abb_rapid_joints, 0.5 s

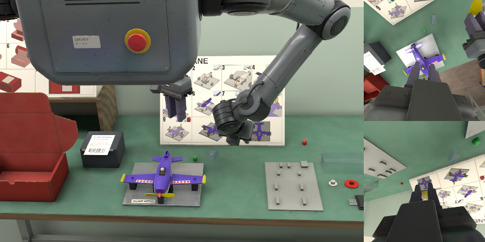R joints 64 39 -143 110 27 -75 -62, 369 -252 913, 65 -21 -73, 31 95 1, 19. L joints 77 -1 -108 97 -73 -17 151, 328 -61 1018, 3 -2 -100, -59 -81 0, 26. Torso joints 627. Base. Camera -936 -234 1737, 86 11 -50, 9 -99 -5
T_ROB_R: MoveAbsJ [63.7,39.4,-143.2,109.9,27.3,-75.4,-61.6], vmax, fine, tool0;
T_ROB_R: g_MoveTo 19.5;
T_ROB_L: MoveAbsJ [77.1,-0.6,-107.8,97.2,-73.0,-16.8,151.3], vmax, fine, tool0;
T_ROB_L: g_MoveTo 25.6;
Set_torso [627.4];
Set_base [0.0,0.0,0.0];

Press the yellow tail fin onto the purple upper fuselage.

T_ROB_R: MoveAbsJ [53.2,35.2,-146.7,104.0,76.3,-65.6,-109.7], vmax, fine, tool0;
T_ROB_R: g_MoveTo 0.0;
T_ROB_L: MoveAbsJ [75.6,-5.9,-107.3,87.3,-73.3,-14.1,152.2], vmax, fine, tool0;
Set_base [-0.1,0.0,0.0];
